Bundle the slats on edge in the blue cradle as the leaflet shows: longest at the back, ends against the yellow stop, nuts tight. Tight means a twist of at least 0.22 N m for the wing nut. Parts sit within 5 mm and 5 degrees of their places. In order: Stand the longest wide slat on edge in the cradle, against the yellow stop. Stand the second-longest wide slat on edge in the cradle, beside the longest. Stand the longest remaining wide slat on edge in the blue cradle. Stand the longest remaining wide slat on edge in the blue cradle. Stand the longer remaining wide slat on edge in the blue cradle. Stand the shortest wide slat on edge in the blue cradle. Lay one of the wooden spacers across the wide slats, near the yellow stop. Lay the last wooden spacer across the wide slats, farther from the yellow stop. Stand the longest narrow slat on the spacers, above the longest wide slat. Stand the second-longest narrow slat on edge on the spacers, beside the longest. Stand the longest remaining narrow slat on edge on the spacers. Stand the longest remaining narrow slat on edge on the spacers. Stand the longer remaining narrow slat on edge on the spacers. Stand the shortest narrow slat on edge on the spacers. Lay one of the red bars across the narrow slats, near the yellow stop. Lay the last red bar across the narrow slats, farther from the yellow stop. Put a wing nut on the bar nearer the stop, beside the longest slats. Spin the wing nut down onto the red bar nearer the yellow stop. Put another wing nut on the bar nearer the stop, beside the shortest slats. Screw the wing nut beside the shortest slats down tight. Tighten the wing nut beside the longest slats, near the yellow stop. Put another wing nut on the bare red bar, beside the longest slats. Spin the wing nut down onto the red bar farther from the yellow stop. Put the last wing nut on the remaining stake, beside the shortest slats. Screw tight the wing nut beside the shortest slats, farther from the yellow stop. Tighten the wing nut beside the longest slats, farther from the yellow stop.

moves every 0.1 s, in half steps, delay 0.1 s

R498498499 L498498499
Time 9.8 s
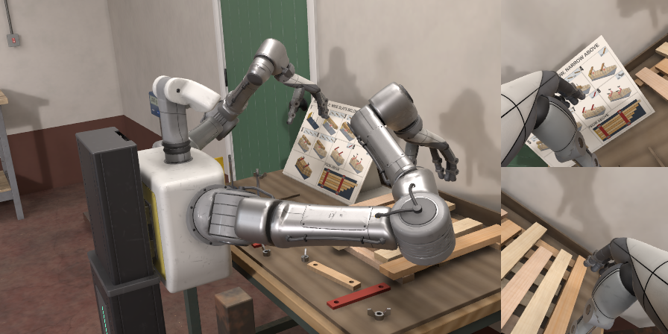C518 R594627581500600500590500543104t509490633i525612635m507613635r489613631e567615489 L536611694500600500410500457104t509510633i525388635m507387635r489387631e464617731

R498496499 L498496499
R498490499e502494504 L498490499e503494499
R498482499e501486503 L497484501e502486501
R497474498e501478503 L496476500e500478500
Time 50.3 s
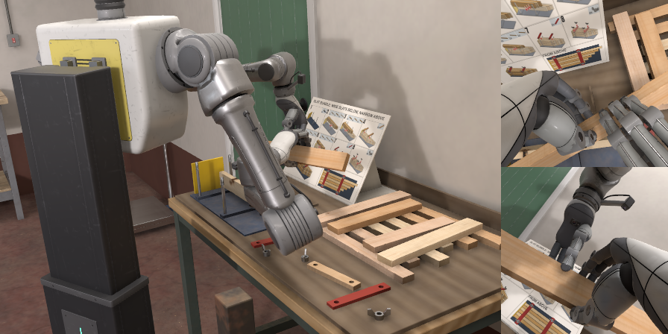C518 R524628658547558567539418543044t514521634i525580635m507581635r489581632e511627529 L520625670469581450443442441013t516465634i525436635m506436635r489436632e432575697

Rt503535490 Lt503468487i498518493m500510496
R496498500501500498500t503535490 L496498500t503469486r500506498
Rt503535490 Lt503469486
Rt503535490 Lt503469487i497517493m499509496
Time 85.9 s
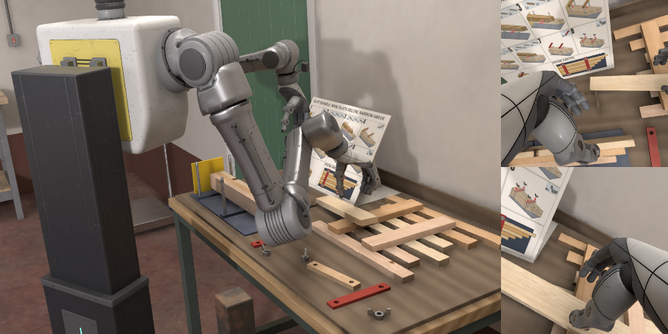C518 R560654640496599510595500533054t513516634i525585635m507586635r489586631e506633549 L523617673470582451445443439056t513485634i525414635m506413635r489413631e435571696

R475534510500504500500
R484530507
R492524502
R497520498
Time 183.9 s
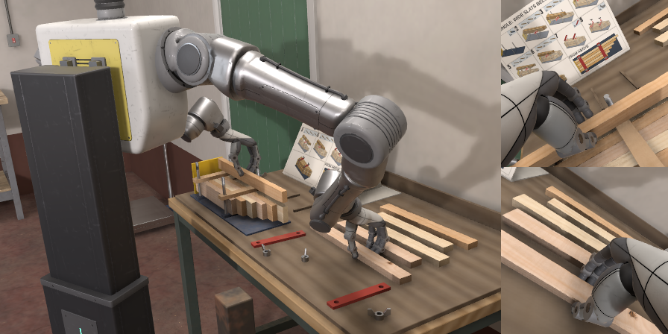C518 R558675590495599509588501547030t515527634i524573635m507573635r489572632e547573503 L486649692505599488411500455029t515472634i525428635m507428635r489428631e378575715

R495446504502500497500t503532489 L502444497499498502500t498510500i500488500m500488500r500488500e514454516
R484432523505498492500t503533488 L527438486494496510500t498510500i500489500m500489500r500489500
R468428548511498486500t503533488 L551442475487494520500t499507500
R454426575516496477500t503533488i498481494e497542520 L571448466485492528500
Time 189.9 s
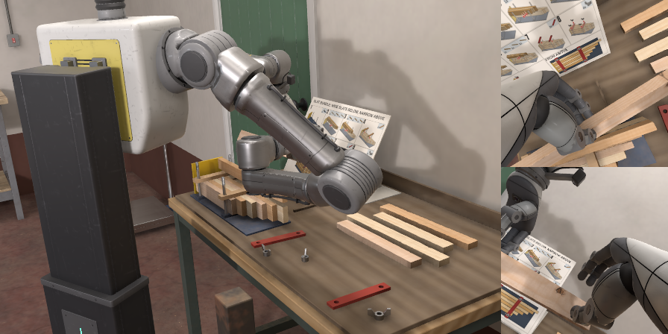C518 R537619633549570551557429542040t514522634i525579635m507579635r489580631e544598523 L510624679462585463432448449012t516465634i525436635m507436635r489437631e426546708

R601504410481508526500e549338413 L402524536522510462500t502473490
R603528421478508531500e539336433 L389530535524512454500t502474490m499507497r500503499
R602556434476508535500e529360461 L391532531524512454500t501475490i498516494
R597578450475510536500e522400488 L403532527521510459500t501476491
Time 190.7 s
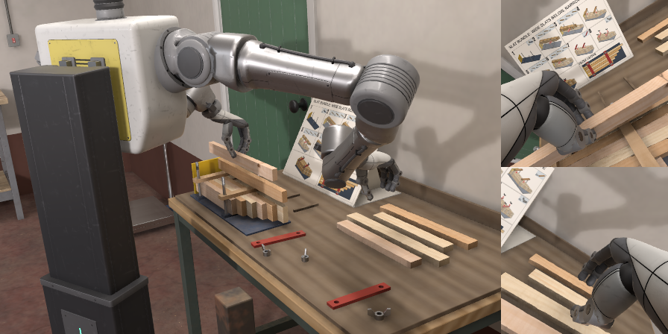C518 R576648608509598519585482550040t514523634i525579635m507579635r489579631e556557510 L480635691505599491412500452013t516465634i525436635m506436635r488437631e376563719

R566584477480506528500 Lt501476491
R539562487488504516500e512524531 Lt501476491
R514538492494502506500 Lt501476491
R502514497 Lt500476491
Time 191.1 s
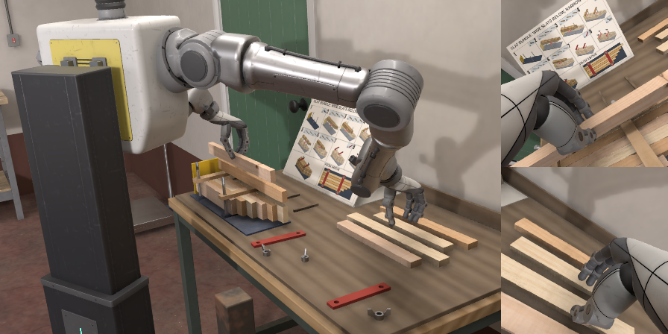C518 R586662604495599509588500548040t514523634i525579635m507579635r489579631e558561515 L479635691505600492412501452013t516465634i525436635m506436635r488437631e375564719

Lt500476491
R497498501500500500500 L498498499t500476491
Lt500476491
Lt500476491
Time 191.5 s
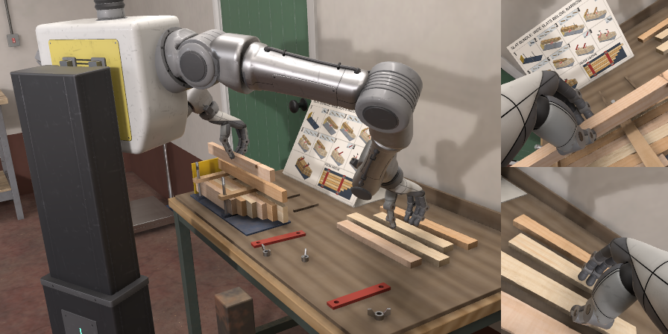C518 R586663604495599509588500548040t514523634i525579635m507579635r489579631e558561515 L479635691505600492412501452013t516465634i525436635m506436635r488437631e375564719

Lt500476491
R497500498499500502500 L497504501498502499500t500476491
R498508499498500503500 L501518503498504499500t500476491
R499518502495502508500 L503532507499504502500t500476491
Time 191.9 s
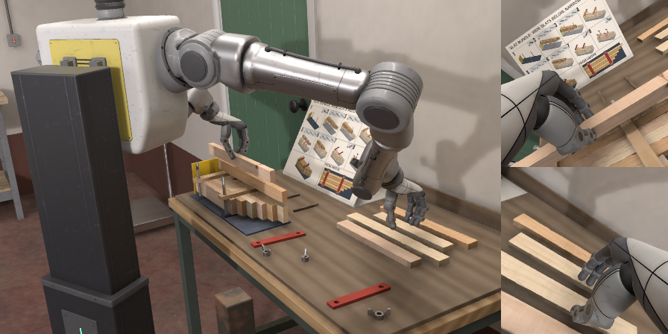C518 R586664604493599508587502548040t514523634i524579635m507579635r489579631e558561516 L480637691505599491412500453013t516465634i525436635m506436635r488437631e375565719

R501526503493502512500 L502540508t500476491
R502530501493500512500 L500538507500502500500t500476491
R500532500 L499530506t500476491
R492524497 L499518506t500476491
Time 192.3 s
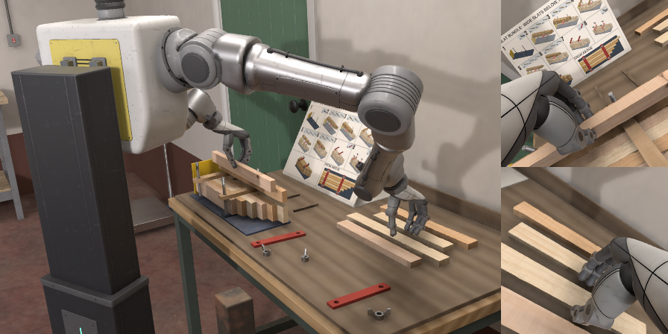C518 R586670605486599504587511548040t514523634i525579635m507579635r489579631e559565520 L481645693504599491411499455013t516465634i525436635m506436635r488437631e376569717

R485512491 L497510508t500476491
R485500491 L497506505503500492500t500476491
L493504500510500480500t500476491
R497504501502500497500 L491506499515498472500t500475491e454558476
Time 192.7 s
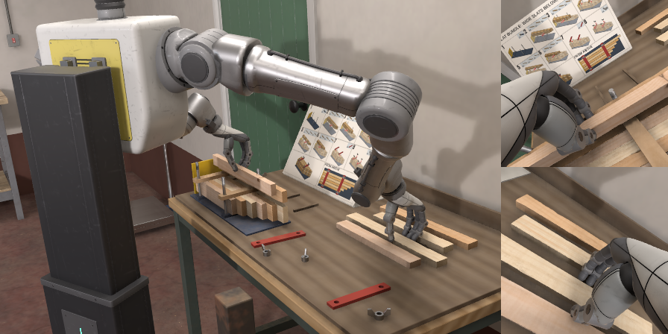C518 R584672603486599504587510548040t514523634i525579635m507579635r489579631e558566519 L481646693510599493411506455013t516465634i525436635m506437635r488437631e372574716

R500512504505500492500 L489506498516498470500t500475490e451564469
R501518503506500487500 L491506499517500468500t500475490i497515494
R497522501506500487500 L494508501517500468500t500474490
R497524498506500490500t501504501 L496508502513500475500t500472489i497516494m500507497r500504499
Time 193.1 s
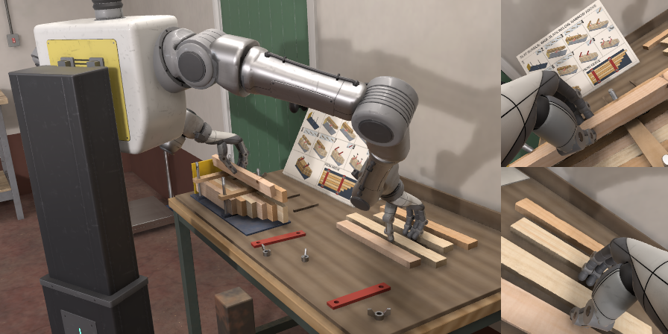C518 R585672604493599507588503548041t514521633i525579635m507579635r489579631e557569517 L479647693531595505415530457013t516465633i525436635m506436635r488437631e362587708

Rt500503501 Lt500471488i497518493m500508496
L503502507503498495500t500470488
Rt500499500 Lt500470488r501505498
Lt500470488i499517493m500507497
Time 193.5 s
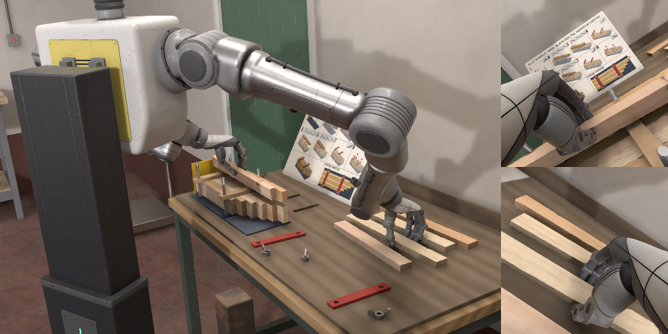C518 R585675604495599509588500548039t514524634i525579635m506578635r489579631e555573516 L480648693535593507416535457013t516465634i523437635m507437635r489437631e359591706

Lt500470488
R497498501t500502500i500499500m500499500r500499500 L500500504t500477492i499513495m500505498r500504499
Rt501505500i500496500m500496500r500495500 L500498504t500492498i499504498m500502499r500501500
R499500502 Lt500501500i499500500m499500500r499500500
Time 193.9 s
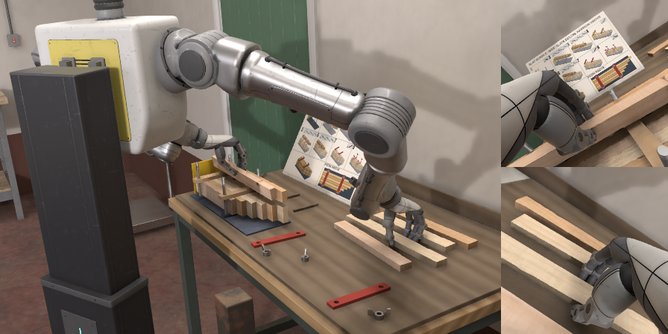C518 R585675604495599509588500548037t514525634i524578635m506577635r489577631e555573516 L479648693535593508417535457013t516466634i524436635m507436635r489436632e358591706

Rt500501500i500496500m500496500r500495500 Li499499500m500499500r500499500
Rt500499500i500495500m500495500r500495500 Li499499500
Rt500501500i501500500m500501500r499500500 L498496499t500499500i499499500m500499500r500498500
Rt501515497i500495499m500498499r500499500 L497494498t500502500i500497500m500497500r500496500
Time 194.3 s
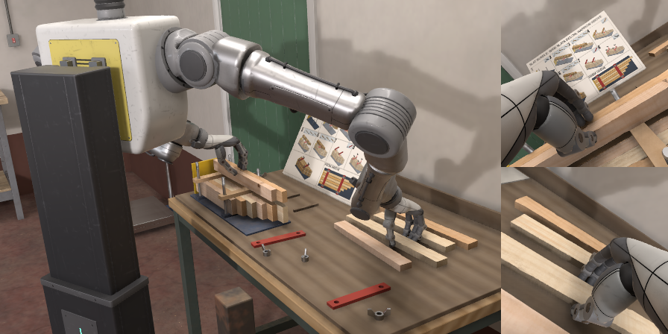C518 R585675604495599509588500548034t514523635i525574636m506573635r489573631e555573516 L480648694536593508417535457017t516468634i523435635m507435635r489435632e358591706

Rt503529492i499489497m500496498r500498499 L495486497t499506500i500492500m500492500r500491500
R497492498t504536487i498483495m500491497r500495499 L493476496t498509500i501489500m500489500r500489500
R498472499t503533488i498482494m500490497 L498458496499500502500t498511500i501487500m500487500r500488500e509468520
R494452501501500498500t503533488i498480494m499489497e513460498 L508444495497500505500t498511500i501488500m500488500r500488500e523454531
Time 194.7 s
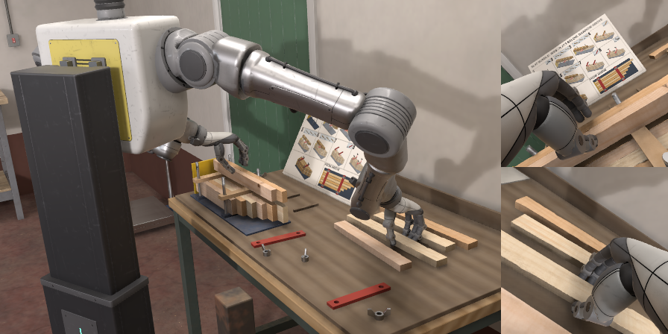C518 R585673604495599509588500548030t515528634i525574635m507575635r489574631e555572516 L479643693536593508417535457036t514476634i524424635m507424635r489424632e358588707

R482438514504500493500t503533488 L531446488491496515500t498510500i501489500m500489500r500489500e565442540
R461434528507498488500t503533488r500494498 L554456477481494526500t499506500e608434541
R439432549512496481500t503533488i498481494 L570462471478492536500t500502500
R419434563515496476500t503533488 L577462468476492539500
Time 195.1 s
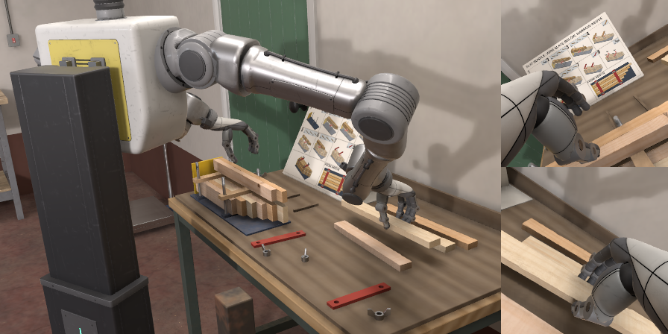C518 R578660610503599514587490549030t515528634i525574635m506574635r488573631e556567514 L489634689520598498414516451056t513485634i524414635m507414635r489413632e377576715

R408434572520494472500t503534488e488558516 L575462467475492541500
R405434573521494470500t503534488r501496499e486572527 L574462468475492541500
R404438575522494469500t503534488e480588537 L573464470476492539500
R400442577520494468500t503534487e474602550 L574464468476492539500
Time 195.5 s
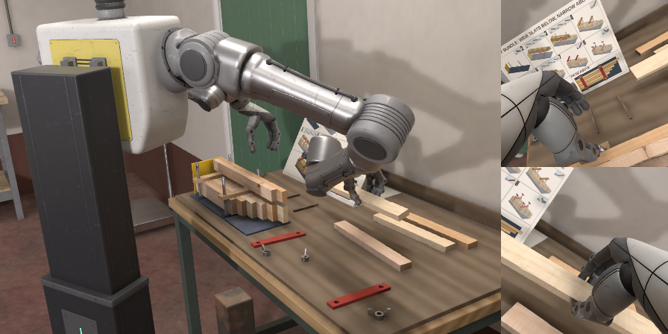C518 R561647625523593528580466549030t515528634i525574635m506574635r489573631e553581518 L504627682492598480418482446055t513485634i524413635m507413635r489413632e406560715

R399448579521494466500t503534487e469606561 L574464468474492538500
R399452579524492465500t503534488e460606572 L571468469475492536500
R398458580525492464500t503533488e453602579 L561472474480492532500
R398462580526492462500t503533488r500495499e452594588 L547476477484494525500
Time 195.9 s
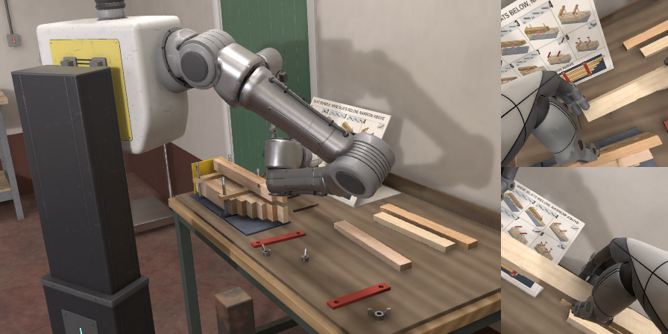C518 R542636642543579543566440545030t515528634i525574635m506574635r489574631e545602532 L519621675468587462430452448055t513485634i524413635m507413635r489413632e430550705

R401466575525492464500t503533488e453580591 L531482484489496517500
R410470569522492469500t503533488e458562582 L519488488494498510500
R432476552516494475500t502533488e469538565 L508494495
R456486534511496483500t502533488e483520543
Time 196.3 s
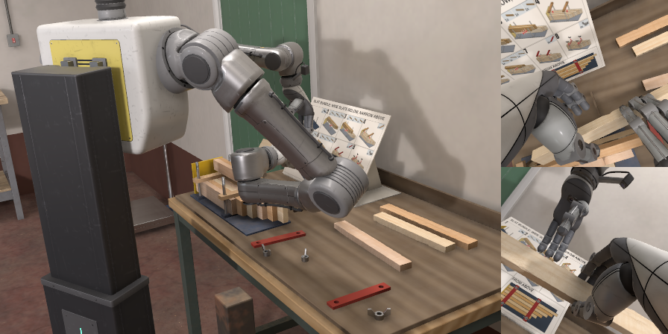C518 R525629656557560556548420536030t515528634i525574635m506574635r489574631e536616549 L524618673461581456435442450055t513485634i524413635m507413635r489413632e439548699

R479494515t502533488 L497498498
R492496505t502533488
Rt502533488
Rt502533488
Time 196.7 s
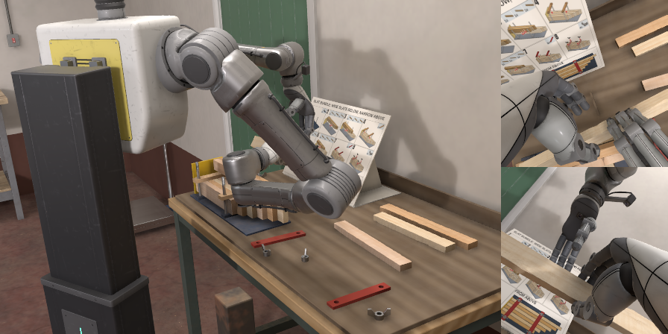C518 R523629658559557557545418535030t515528634i525574635m506574635r489574631e535617551 L524618672461581457435443450055t513485634i524413635m507413635r489413632e439548699

Rt502533488 L496500500t500497500i500502500m500502500r500502500
R496498500t502533488 L488516493499504502500t501494500i500505500m500505500r500506500
Rt502533488m501490496 L482532484501506503500t501491500i500508500m500508500r500509500
Rt502533488 L480536483501506503500t502489500i500510500m500510500r500511500
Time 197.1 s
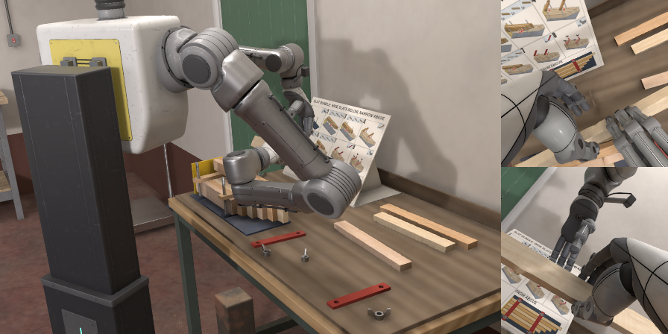C518 R522629658558557558545418535030t515528634i525574635m506574635r489574631e535617551 L522622671460581457435442451046t514480634i524418636m507418635r489418632e438550699

Rt502533488 L482528484t502490500i500511500m500511500r500511500
Rt502533488 L486514492t502490500i500511500m500511500r500511500
Rt502533488 Lt501491500i500511500m500511500r500511500
Rt502533488 Lt501492500i500506500m500505500r500506499
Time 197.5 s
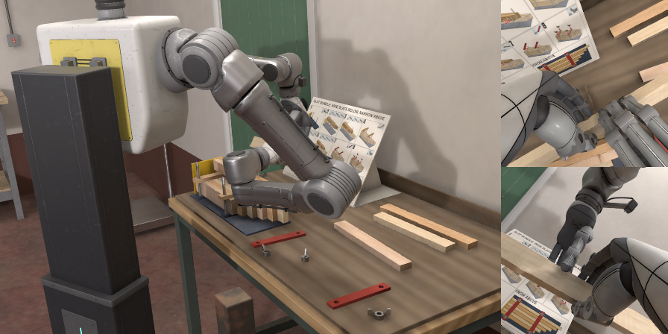C518 R523629658558557558546418535030t515528634i525574635m507574635r489574631e535617551 L520626669459581458435442452020t516468634i525431636m507431635r489432632e437553699

Rt502533488 Lt500498500i500506500m500505500r500504499
Rt502533488 Lt500497499i500504499m500502499
Rt502533488 Lt501484494i499510496m499506497r500502499
Rt502533488 L497498498t503471488i498516493m499508496r500503499
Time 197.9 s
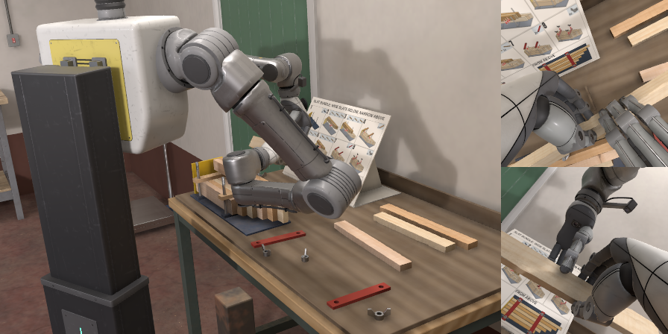C518 R523629658558557558546418535030t515528634i525574635m507574635r489574631e535617551 L520626669458581458435441452015t516465634i525435636m507435635r489435631e437553699

Rt502533488 Lt503468486i497518492m499509496r500504499
Rt502533488 Lt503469487
Rt502533488 Lt503470487m500509496
Rt502533488 Lt503470487
Rt502533488 Lt503470487i499518493r500504499
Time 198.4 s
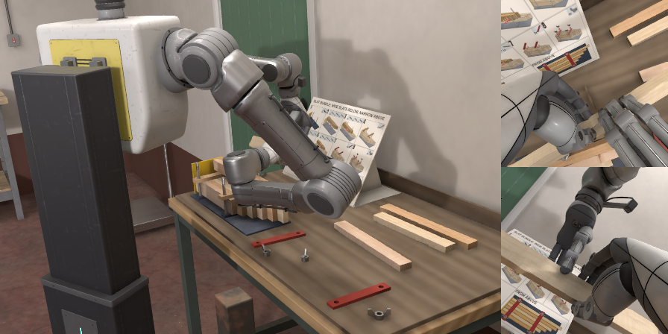C518 R523629658558557558546418535030t515528634i525574635m507574635r489574631e535617551 L520626669458581458434442452012t516464633i523435635m506435635r489436631e437553699

Rt502533488 Lt503470487
Rt502533488 Lt503470487
Rt501526492i499486496m499492498r500496499 Lt503470487
Rt500509498i499495499m500497499r500499500 Lt503470487
Rt500499500i500501500m500501500r500501500 Lt503470487
R494496499 Lt502470487
Ri500501500m500501500r500501500 Lt502470487
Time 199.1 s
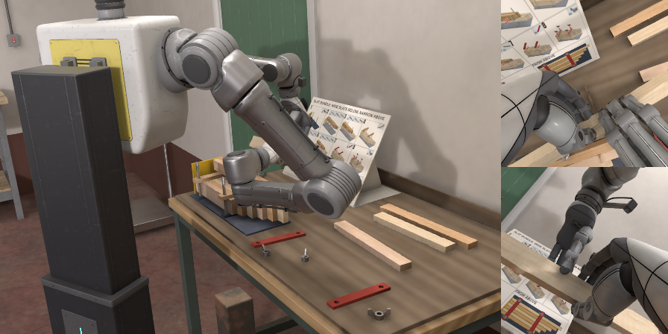C518 R523629658558557558546418535033t514526634i525575635m507575635r489575632e535617551 L520626669458581458435442452012t516464634i525435635m507435635r489435631e437553699

R495496497t500500499i500501500m500501500r500501500 Lt502470487
R494494494t500498500i500503500m500503500r500503500 Lt502470487
R487484480t499496500i500504500m500504500r500504500 Lt502470487r500505498
R483474463 L494498501t502470487
